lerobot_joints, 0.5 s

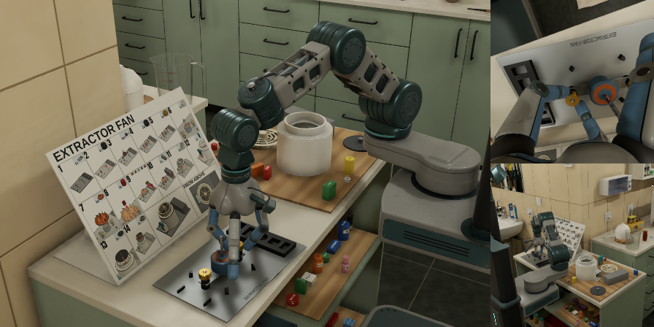R joints 12 -82 42 76 0 61 43, 380 412 49, 0 0 -100, 89 46 0, 20, tips 0 -20 157, 126 0 136, 0 20 159, -129 0 133. Torso joints 514. Base. Camera -175 1287 797, 46 -75 -47, -86 -51 -1
{"j1.pos": 11.6, "j2.pos": -81.9, "j3.pos": 42.1, "j4.pos": 76.3, "j5.pos": -0.3, "j6.pos": 61.5, "j7.pos": 43.0, "grip.pos": 13, "thumb_x.pos": 0.0, "thumb_y.pos": -19.6, "thumb_z.pos": 157.4, "index_x.pos": 125.5, "index_y.pos": 0.0, "index_z.pos": 136.5, "middle_x.pos": 0.0, "middle_y.pos": 19.7, "middle_z.pos": 159.0, "ring_x.pos": -129.0, "ring_y.pos": 0.0, "ring_z.pos": 133.0, "t1.pos": 513.8, "forward.pos": 0.0, "left.pos": 0.0, "turn_left.pos": 0.0}

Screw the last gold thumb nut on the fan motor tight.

{"j1.pos": 10.0, "j2.pos": -80.4, "j3.pos": 41.2, "j4.pos": 78.1, "j5.pos": 0.0, "j6.pos": 60.6, "j7.pos": 82.4, "grip.pos": 3, "thumb_x.pos": 0.0, "thumb_y.pos": -14.7, "thumb_z.pos": 155.4, "index_x.pos": 125.6, "index_y.pos": 0.0, "index_z.pos": 136.4, "middle_x.pos": 0.0, "middle_y.pos": 11.7, "middle_z.pos": 156.0, "ring_x.pos": -129.4, "ring_y.pos": 0.0, "ring_z.pos": 132.8, "t1.pos": 514.4, "forward.pos": 0.0, "left.pos": 0.0, "turn_left.pos": 0.0}
